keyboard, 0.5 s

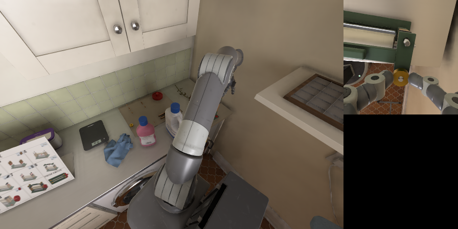R 348 640 725, 2 100 2, 80 -3 59, 21, tips 0 -23 176, 30 98 174, 0 21 177, -30 100 175. Base. Head -49 49. Camera 862, 0 76 65, 100 0 0

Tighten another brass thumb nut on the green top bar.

> e58 x19 index 0 -3 1
